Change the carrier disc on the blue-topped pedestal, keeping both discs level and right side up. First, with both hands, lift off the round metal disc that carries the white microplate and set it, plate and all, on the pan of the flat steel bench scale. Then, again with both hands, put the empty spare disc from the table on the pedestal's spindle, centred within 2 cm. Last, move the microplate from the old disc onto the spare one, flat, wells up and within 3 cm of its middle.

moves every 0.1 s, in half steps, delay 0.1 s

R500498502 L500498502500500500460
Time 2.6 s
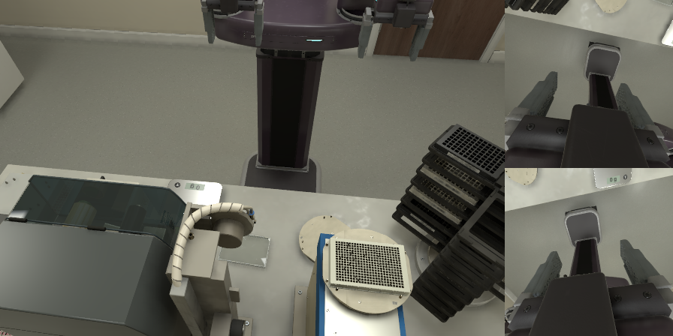C551 R492615433500600500401500514094e484526493 L571617415500600501401500515094e575526476

R504502489496502499500 L499502488496498501460
R508508465487506499500 L498506467488498501460
R512514440479512497500 L497512443478496501500
R517518422472516494500 L497514425472494503500
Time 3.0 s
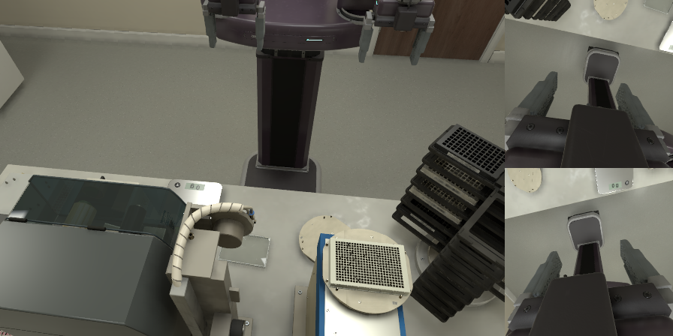C551 R494617426501600492402502518094e484526489 L571619409500600493401500513094e575526473

R518520411469516491500 L498516414468492503500
R519520407467516491500 L497516410466492502460
R519518407465516490500 L497516410464494502460
R522518409464516488500 L495514411464494504460
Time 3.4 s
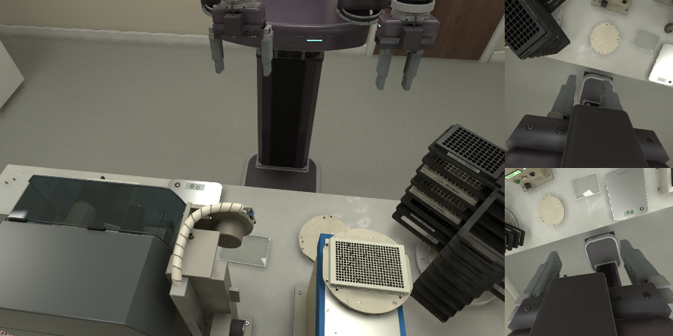C551 R498622407505595470405513528094e486529480 L570623390499596471400501508014e574528465

R520518409466516487500 L498512412464494504500
R520516409466516485500 L498512412464492504500
R522516409465516484500 L498514412466494504500
R522516411467516483500 L496514415466494504500
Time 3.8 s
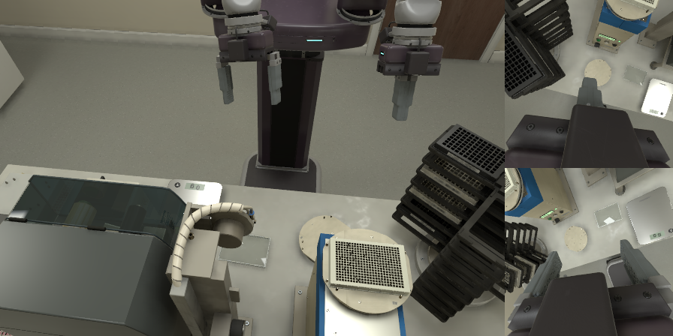C551 R502626388509585449411530534094e488533470 L570626371498587450400499503000e574533455

R523516412467516483500 L497514418468496503500
R525514414467514481500 L498516422470498505500
R529514415468514479500 L501518426472498504500
R530512417470514478500 L504518429476500502500
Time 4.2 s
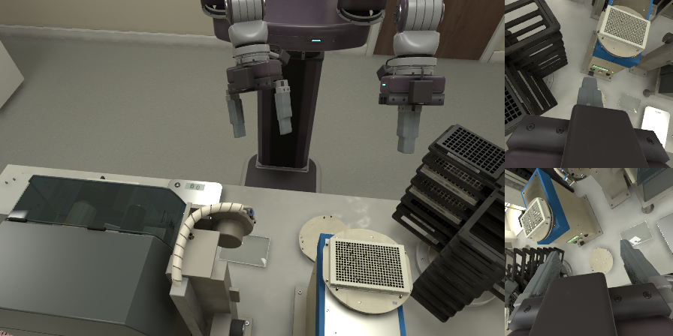C551 R507629369513571431420548535094e490541458 L569631354497575434400496501000e574539444

R530512417472514476500 L505520433478502501500
R532512418472514476500 L504524437480502503500
R535512422473514473500 L503526442482502502500
R536512426475512473500 L506526445486504501500
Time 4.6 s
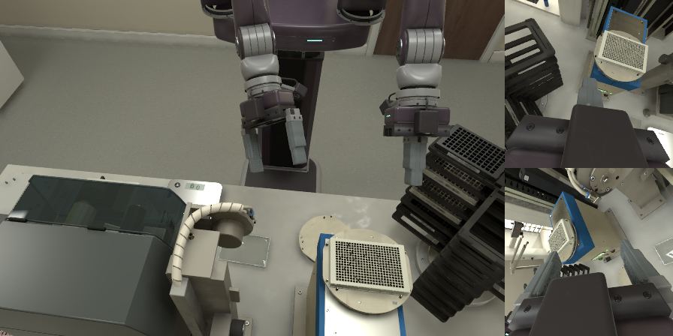C551 R514632351516555418433567532094e494552446 L570636341495565425400495503000e574548434

R536510426475512471500 L507528449488506501500
R536510428475510471500 L507528451488506501500
R535510430477508471500 L507528453490506500500
R536510434479508470500 L505528454490506500500
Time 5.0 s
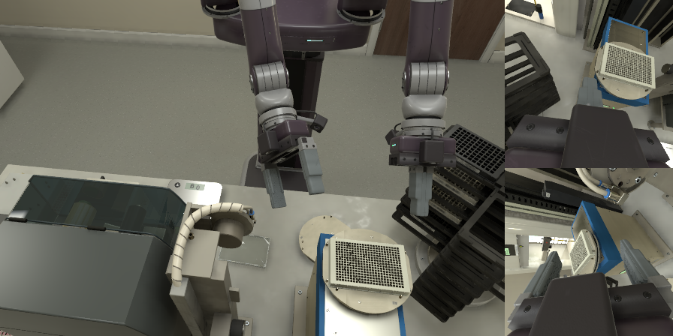C551 R522634335519537409451584524094e498566436 L572643330491560420400495507000e576557425

R530506444481506474500 L505524462492506500500
R521504458485504481500 L504518472494504499500
R511500477489502488500 L501508485496502499500
R504498493 L499500496
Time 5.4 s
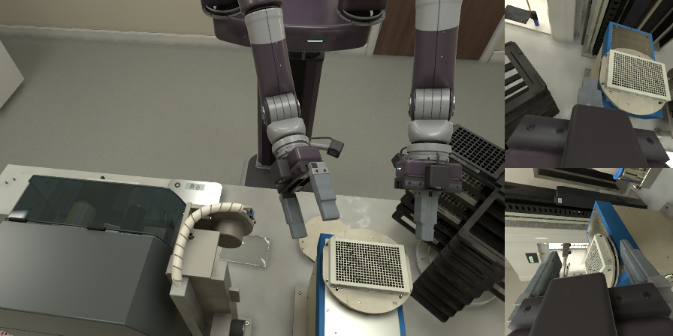C551 R527636325520525405464592517094e501578431 L573648323489557418401496511000e578565420

hold
hold
hold
hold
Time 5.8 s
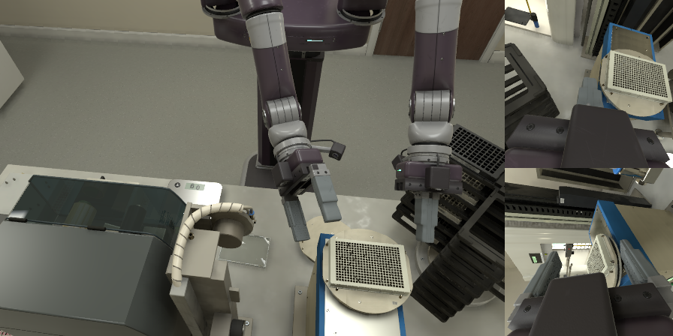C551 R527636325520524405465592516094e501579431 L573647323489556418401496511000e578565420

hold
R497496505 L497496503
hold
hold
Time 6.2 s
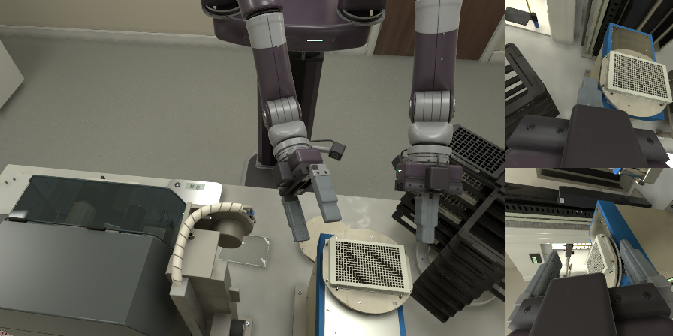C551 R527636325520524405465592516094e501578431 L573647323489556418401496511000e578565420

L497496503
hold
R497500497 L498500499
R501504477 L495510481
R504510458500500498500 L493522461
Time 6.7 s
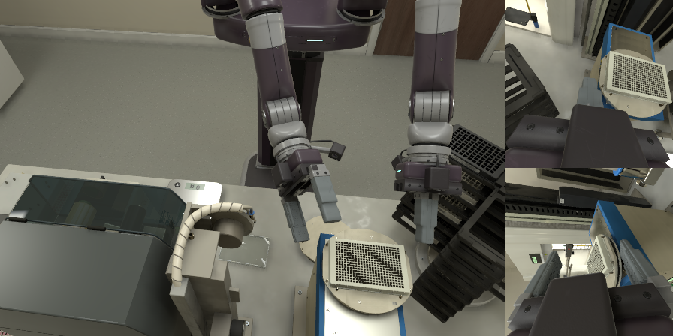C551 R528636323520524405465592516094e501580430 L572648321489556418401496511000e577566419

R506516447 L490530451498500500500
R507516449 L489528453
R513508468 L483514471
R518500490 L477502491
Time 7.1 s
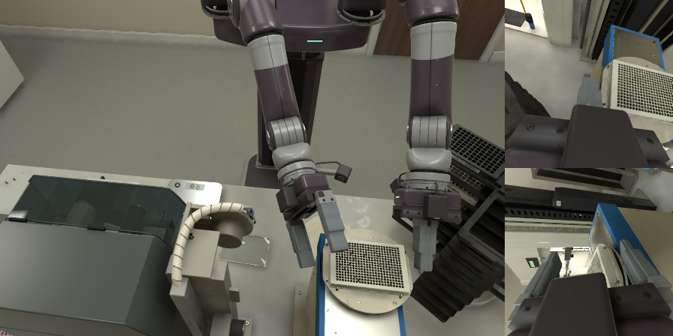C551 R530640312521525405465592516094e502593426 L570654311489556418401496511000e576577414

R521496501 L474496502
R519496502 L476496504
R516492500 L482494500
R517486502 L482486500
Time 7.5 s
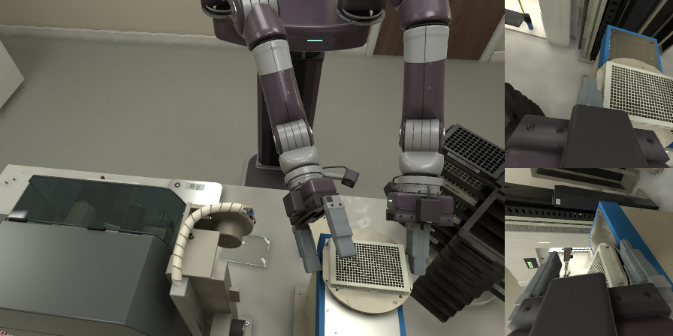C551 R532639311519525405463592517094e503595426 L568654311490556418401496510000e575577414

R515474503 L482476500
R515462505 L482466504
R515454505 L483460506
R516456507 L485462506
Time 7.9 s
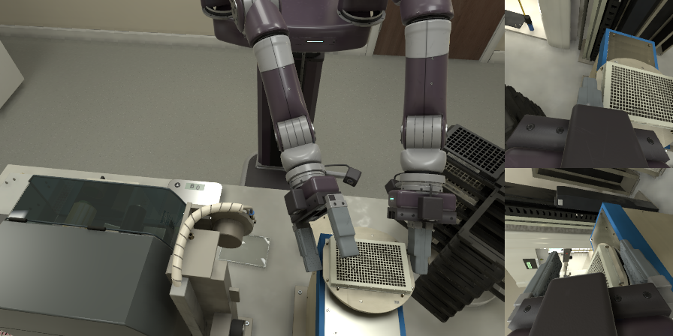C551 R532635311518525405462591517094e503591427 L568649311490556418401497510000e574573416

R515468505 L484474504
R515482505
hold
hold
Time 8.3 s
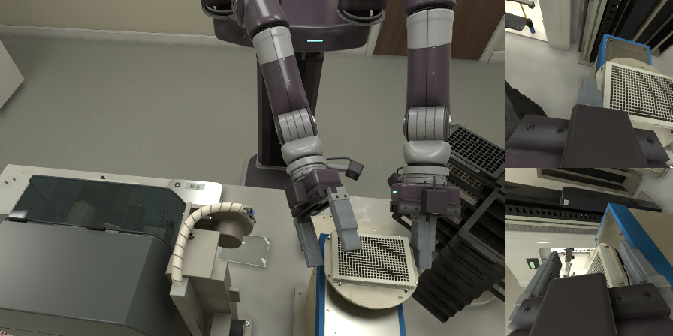C551 R532633311519525405462591517094e503590427 L568647311490556418401497510000e574572416

hold
hold
R500488527498498492500 L469492524499502502500
R485488551 L453494546499504502500
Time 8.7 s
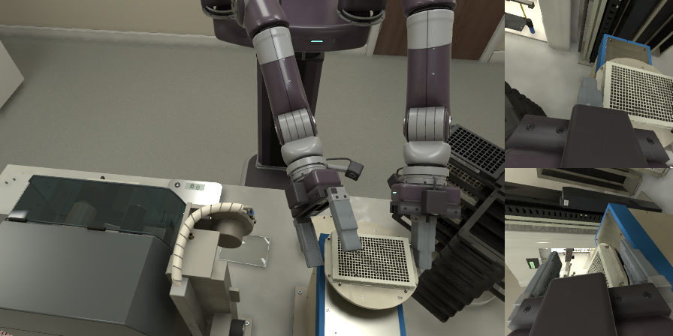C551 R531633312518525405462591517094e503588428 L567647312490556418401496510000e574571417

R470484575498500492500 L438492570
R463486587 L429492584499504502500
R460488592498500490500 L425492590499506502500
R458490592500500490500 L422496588
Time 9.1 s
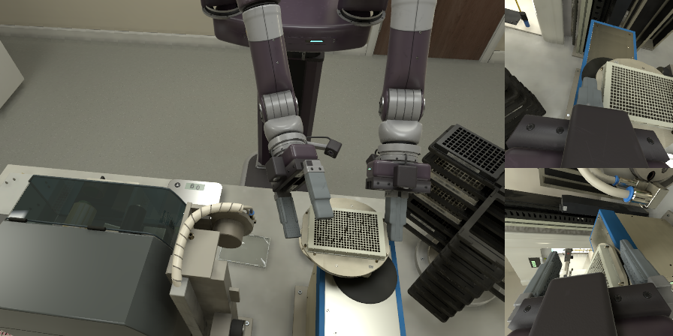C551 R520633329516525404463591518094e499572434 L557646328488556418401497512000e569562423

R458494590500500492500 L422500586499506502500
R455498587 L419504585500506502500
R452508583498498490500 L414512582501508504500
R449516582497500488500 L414520578
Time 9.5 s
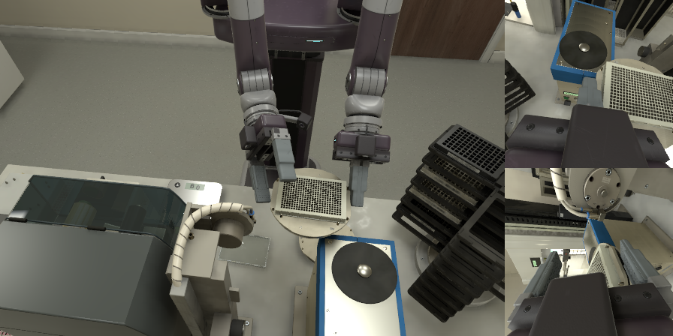C551 R507634348513526404462591519094e493562440 L544648346486556418401497514000e561556430

R448526576 L410530573499506504500
R446534568 L409538567
R446546560498496490500 L407548559
R447556554 L408556553499506502500
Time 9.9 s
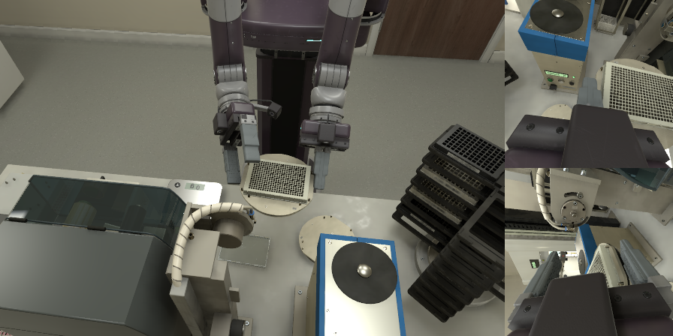C551 R492643362511526404463591520094e484564441 L529657360486556419401497515000e549560432

R449564545 L409560542
R450568539497496488500 L410566538
R451572536 L411566531499504506500
R453574536 L411568531
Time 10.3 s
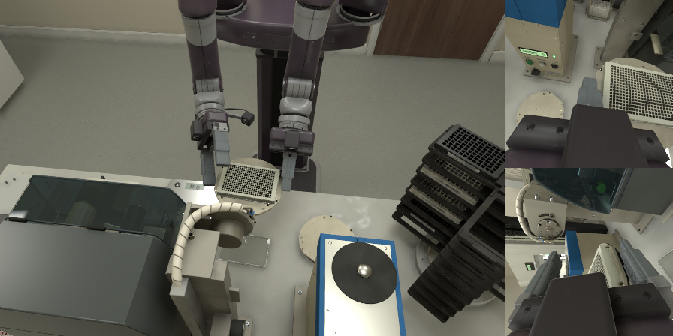C551 R477658370510525404463591519094e472576437 L514672368485556419401498516000e535573433

R453574536 L410568529
R453574536 L410568529
R453576536 L408566530
R453578536 L408566530
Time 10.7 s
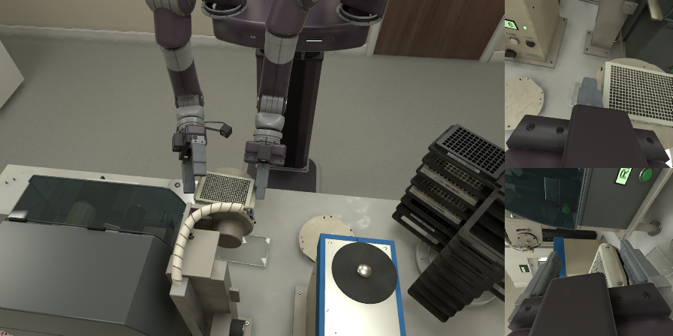C551 R463674375510524404462591519094e458592436 L500689374485557419401498516000e523589436

R455578535501496487500 L408566528
R457578537 L408566530
R457578537 L408564530
R457578537 L408562528
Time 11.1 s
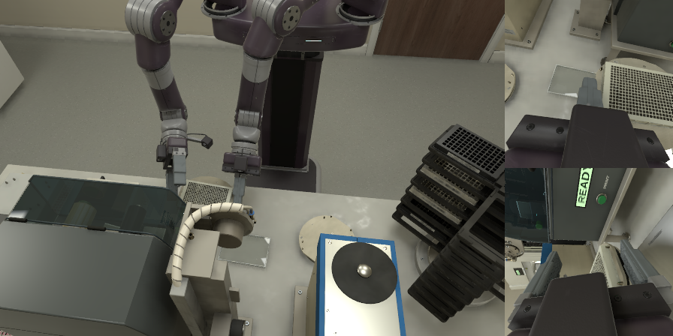C551 R448690381510524403462591519094e444609442 L486706380486557419401499516000e514607442

R461576536 L410560527
R467574534 L416556526
R486566528 L432546518
R505554519 L451534510
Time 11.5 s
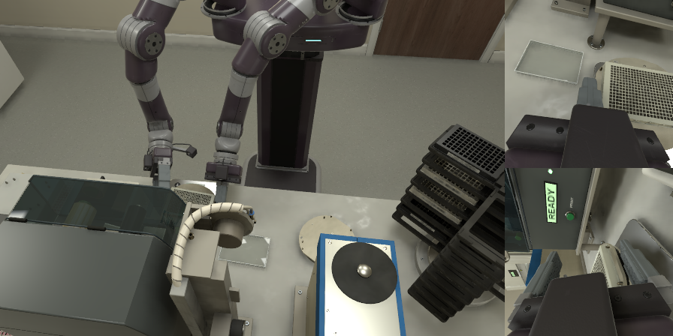C551 R436705386510524403462591519094e436624449 L475721385486557419401499516000e511626450

R519542512 L466524504
R525534511 L473516500
R527520510 L475502498
R529510508 L475496500499504506500
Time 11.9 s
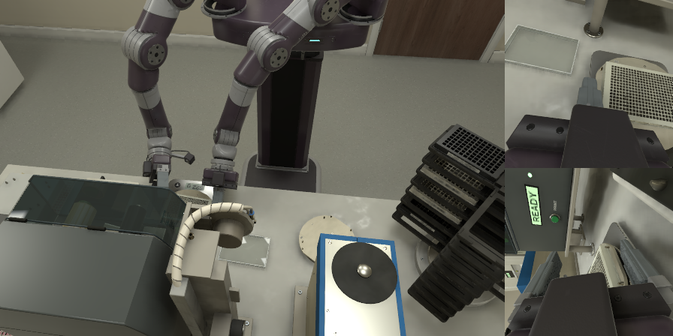C551 R435712387509524403461590519094e436631451 L473726385485556418401498517000e512634451

hold
hold
R518502508 L489494496
R509498510 L499494496
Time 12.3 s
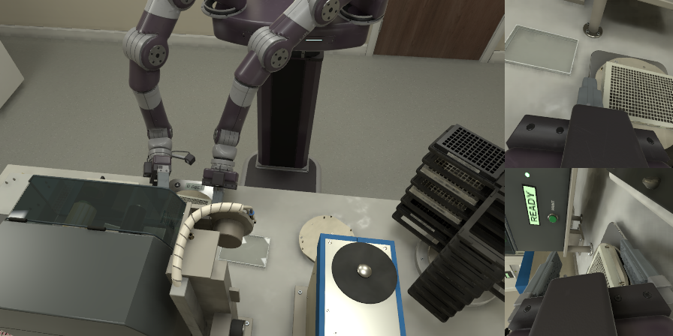C551 R435712387509525404462590520094e435631452 L473726385484556419402498518000e513634451

R500488510 L510486498
R495472512 L519474502
R496448519 L524452515
R507432521 L529436520
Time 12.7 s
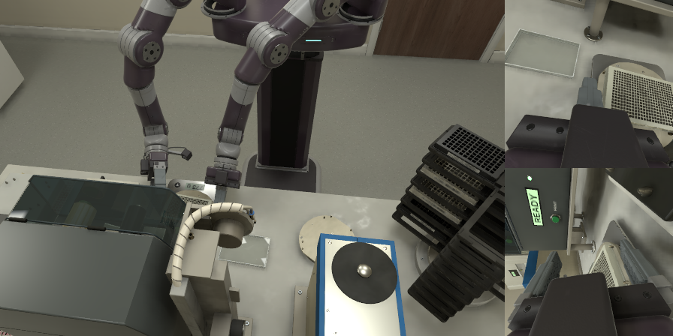C551 R434708390513525404466592519094e432626453 L476721386482556419402496519000e512626449

R540442505498498499500 L553448508500498500500
R576468482498496499500 L586478488502496500500
R598492464 L605506473502496500500
R605504459500496500500e578508438 L611518466502496500500
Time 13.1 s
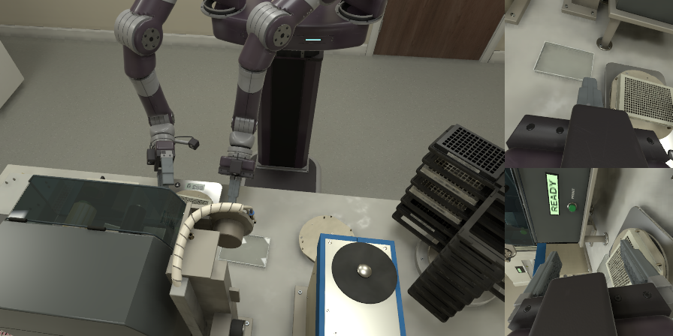C551 R447700387514524404467592518094e440619446 L491715385483557419402496517000e515615443

R608510460500496500500 L612524468502494500500
R607510465500496500500 L611522472
R608510470500496500500 L611516476500496500500
R611510474500496500500 L614514479500496500500
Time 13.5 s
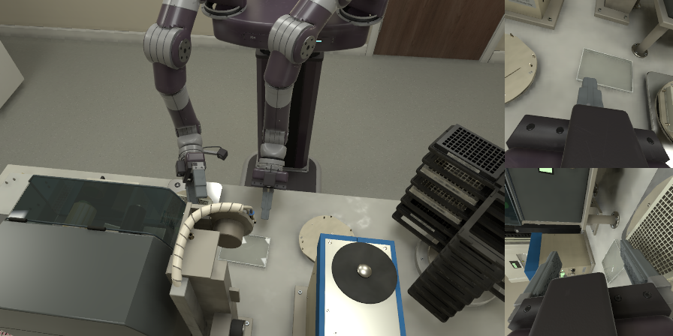C551 R469703379517524405467593518094e459621435 L513720378486558420401496515000e528618432

R612512480499496502500 L615512483502496500500
R612512486499496502500 L617510489501496498500
R613512492500496500500 L616506493500496498500
R614510496500496500500e562508500 L616504497500496500500e589504459
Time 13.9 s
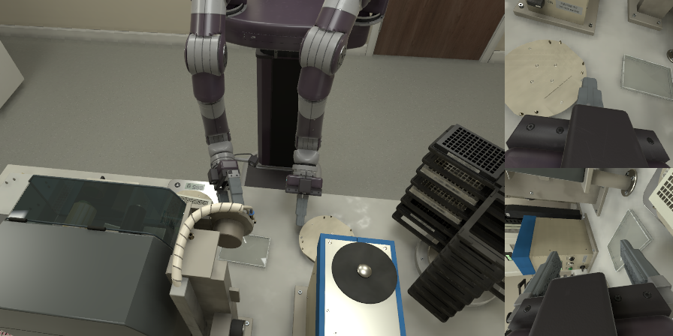C551 R493706375520524405466593516094e481624432 L537723375488559420401496512000e544619423

R613510498 L615502500500496500500
R613510498500498502500 L615502500502496500500
R610510497 L611500499502496500500
R600512499500496500500 L602500498
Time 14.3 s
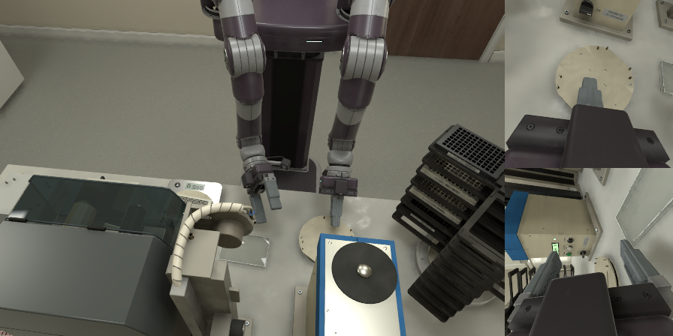C551 R516708374521524405465592516094e502627435 L561723375489560421401495510000e566619417

R580508500 L582500499500496498500
R558506501 L560500500
R529500499 L531500501
R507500503
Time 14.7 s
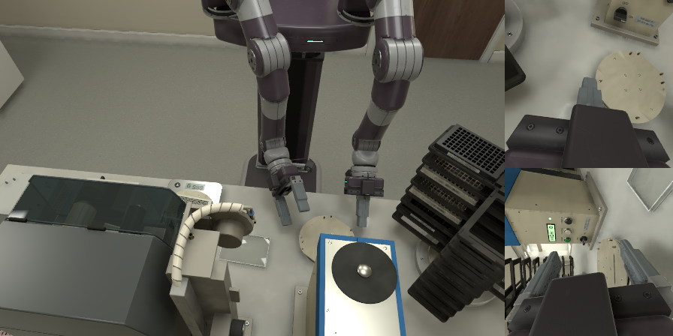C551 R530710374523524406465592515094e511629439 L574724374491560420400496508000e579620416

R499498502
hold
R500500498 L498500500
R500510484 L496510484
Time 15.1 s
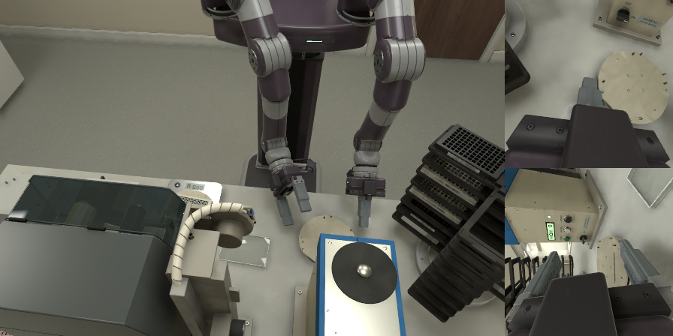C551 R530710373523524406465592515094e511629439 L574724374491560420400496508000e579620416

R502524467 L492522467
R505530460500498502500 L488528460502500500500
R508528463 L487524464
R511516477 L482514477
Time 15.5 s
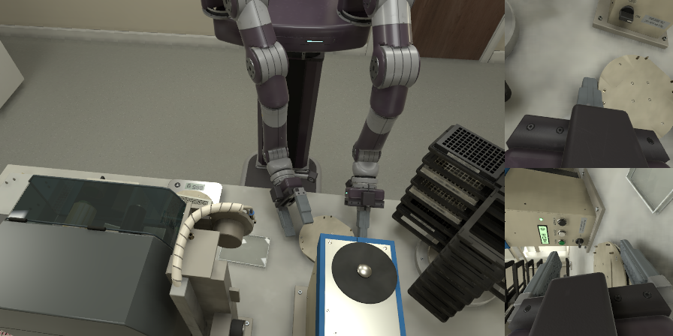C551 R531716365523524406464592515094e509637439 L572730366491560421400496508000e577625416

R517506492 L480504492
R520500497 L477498497
R520498497 L477498499
R520494497 L477494499
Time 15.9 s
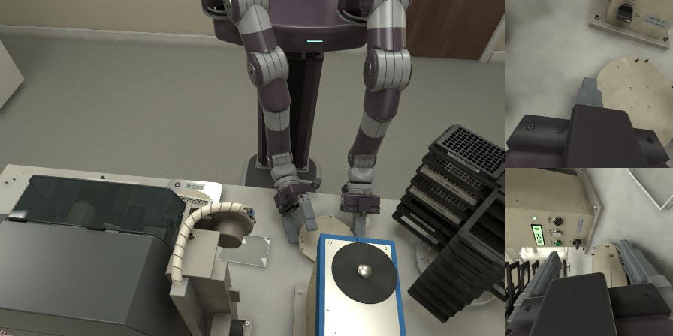C551 R533717364521525405463591515094e511639440 L570730365493560421400497506000e574626416

R518488498 L479488499
R518476498 L482478500
R518464498 L482468502499504504500
R520454497 L484464504
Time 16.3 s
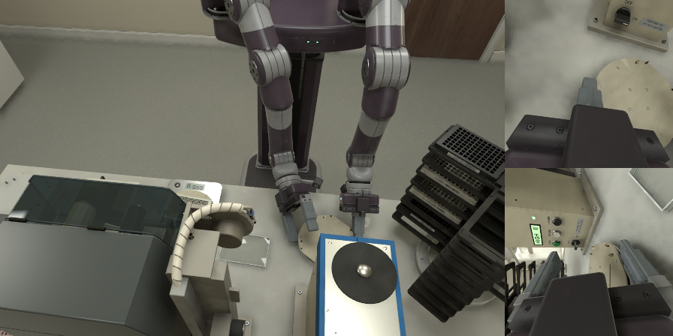C551 R533715364520527406460590517094e512635439 L569727365494561421400497506000e573622416

R520456497 L484464502
R519468495 L484476502
hold
hold
